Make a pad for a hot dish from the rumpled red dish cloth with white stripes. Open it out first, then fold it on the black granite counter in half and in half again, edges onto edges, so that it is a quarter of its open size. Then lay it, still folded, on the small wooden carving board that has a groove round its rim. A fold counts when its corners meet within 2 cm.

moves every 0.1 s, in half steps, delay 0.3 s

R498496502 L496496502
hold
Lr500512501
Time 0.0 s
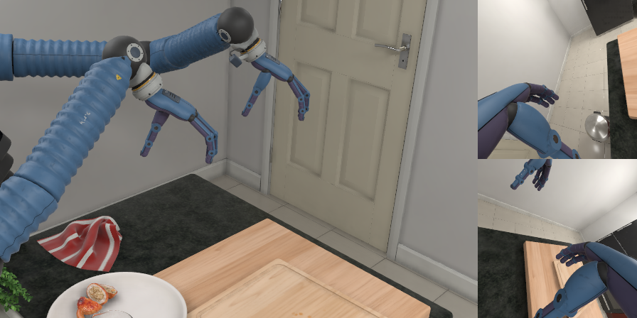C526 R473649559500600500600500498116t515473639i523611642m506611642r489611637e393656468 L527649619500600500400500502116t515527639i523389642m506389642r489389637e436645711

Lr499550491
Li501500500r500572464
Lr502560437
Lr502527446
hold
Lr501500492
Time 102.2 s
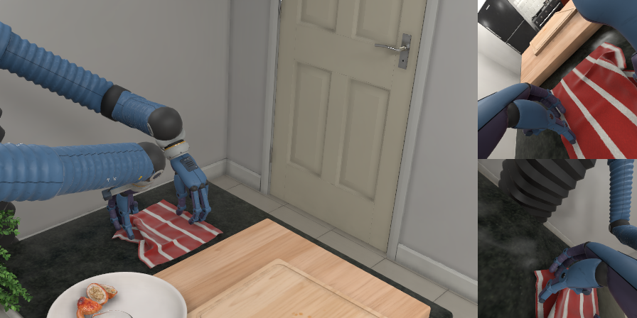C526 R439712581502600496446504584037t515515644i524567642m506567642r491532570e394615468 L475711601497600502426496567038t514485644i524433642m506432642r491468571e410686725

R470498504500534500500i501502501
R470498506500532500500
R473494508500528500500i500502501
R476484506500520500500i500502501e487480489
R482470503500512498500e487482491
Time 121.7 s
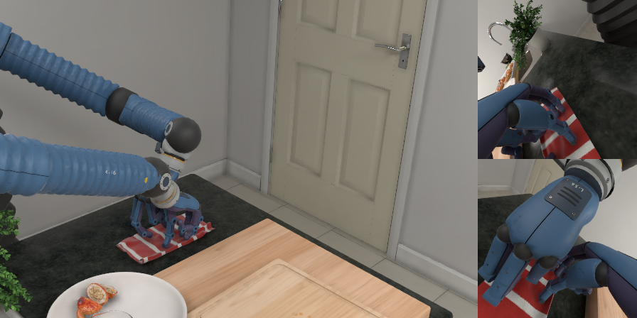C526 R470711572491599506571502570041t515514644i524570642m506570642r491531570e390605466 L458711584510599495571497570041t515487644i524430642m506430642r491468570e418681707

Rt500498500 L498502502
Rm500501501
Rt500498500 Li500499501
Rt500501500i500499500m500499500 Lt500499500i500500501m500501500
Rt500505500i500495500m500495500 Lt500495500i500504500m500505500
hold
Rt500505500i500495500m500495500 Lt500495500i500504500m500505500
Rt500505500i500495500m500495500 Lt500495500i500503501m500505500
Rt500505500i500495500 Lt500495500i500503501m500505500
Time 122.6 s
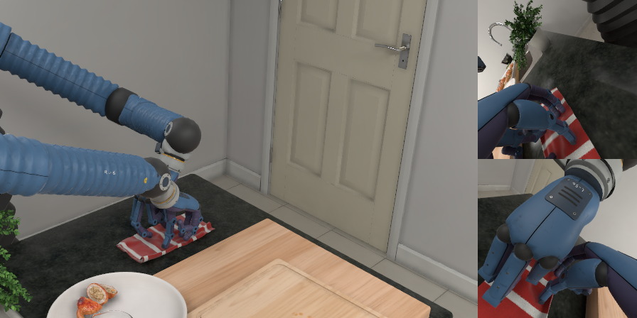C526 R470712572491599506571502570037t515515644i524567642m506566642r491531570e390605466 L458711584510599494571497570036t515484644i524433642m506433642r491468570e418681707

Rt500505500i500495500m500496500 Lt500495500i500504501m500505500
Rt500505500i500495500m500496500 Lt500495500i500504500m500505500
Rt500505500i500495500m500496500 Lt500495500i500504500m500505500
Rt500505500i500495500m500496500 Lt500495500i500504500m500505500
Rt500505500i500495500m500496500 Lt500495500i500503501m500505500
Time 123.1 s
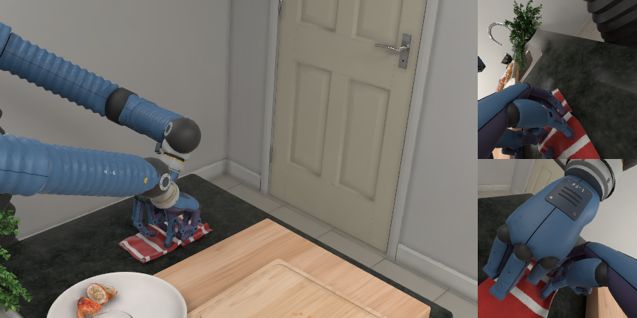C526 R470712572491599506571502570023t515521644i524559642m506560642r491531570e390605466 L458711584510599495571497570022t515477644i523440642m506441642r491468570e418681707

Rt500505500i500495500m500496500 Lt500495500i500503501m500505500
Rt500505500i500495500m500496500 Lt500495500i501503501m500505500
Rt500505500i500495500m500495500 Li501504500m500505500
Rt500505500i500495500 Lt501496499i500504500m500505499
Rt500505500i500494500m500495501 Li500504500m500506499
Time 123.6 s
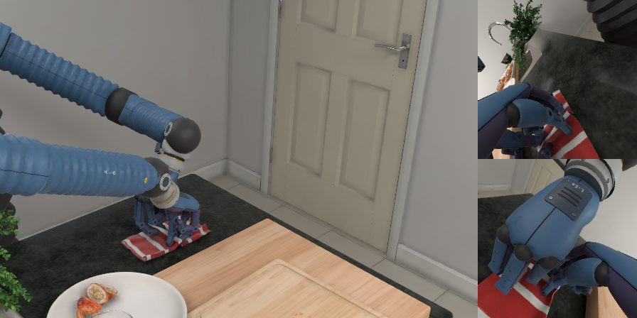C526 R470712572491599506571502570011t515526644i524551642m506553642r491531570e390605466 L458711584510599495571497570008t514471644i523446642m506449642r491468570e418681707

Ri499494499m500495500 Lt501495499i500504500m500506499
Rt500505499i499494499m500495500 Lt500501500i500499500m500507499
Rt500501500i499497499 Lt500495500i499501500m500504498
Rt500506500i498495498m500497499r500500499 Lt500489500i499504499m499506496r500500497
Rt500512500i497492497m499495497r500500496 Lt501483499i499506498m499508495r500500496
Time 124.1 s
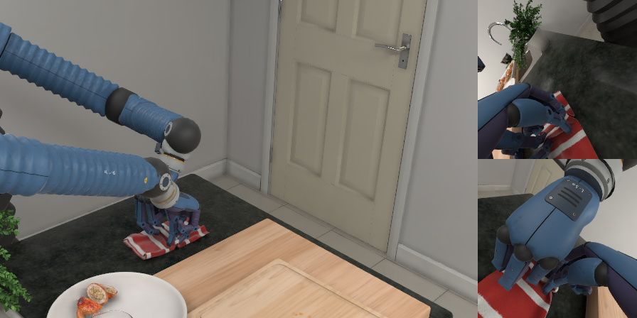C526 R470712572491599506571502570003t515528644i525545643m506547642r491531570e390605466 L458711584510599495571497570003t515469644i524451642m507452644r491468570e418681707

R498500500t501516499i497491496m499494496 Lm499508495
Rr500500496 Lr500499496
Rr500501496 Lr500499496
hold
Rr500501497 Lr500499497
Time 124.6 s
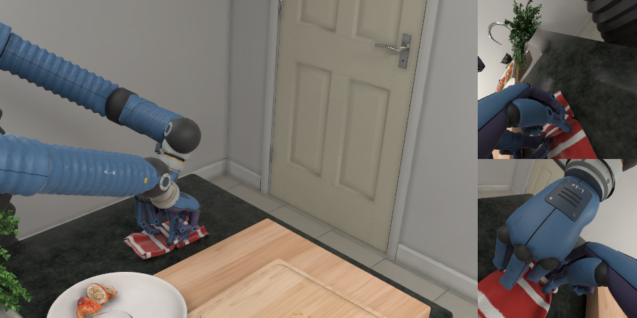C526 R470712572491599506571502570000t515529644i525544643m506544642r491531567e390605466 L458711584510599495571496570001t515469644i524452642m506453643r491468567e418681707

Rr500501497 Lr500499497
Rr500501497 Lr500499497
Rr500501497 Lr500499497
Rr500501497 Lr500499498
Rr500502498 Lr500498498
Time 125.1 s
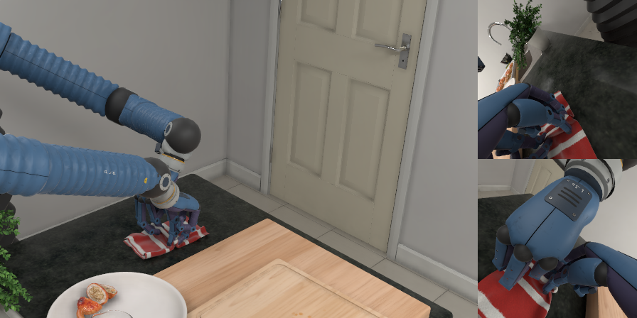C526 R470712572491599506571502570000t515529644i525544643m506544642r491533561e390605466 L458711584510599495571496570001t515469644i524452642m506453643r491466561e418681707

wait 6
R498498500
R498494500 L496496502
R498488502 L496488502
R498478502 L496480504
R498472502 L498472504
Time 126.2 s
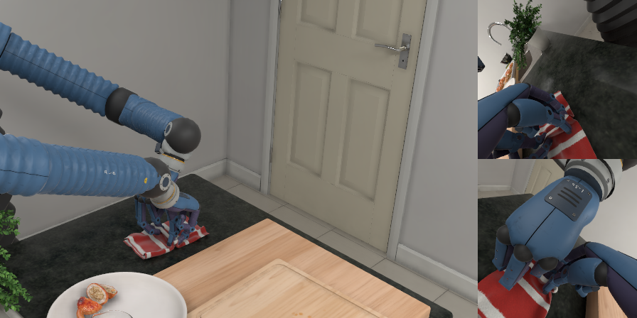C526 R470711572491599506571502570000t515529644i525544643m506545642r491535558e390605465 L458711584510599495571496570001t515469644i524452642m506453643r491464557e418681707

R498468500e498486500 L496468504
R498472500 L496472502
R498478502 L498480502
Rm500494497 L498488502
hold
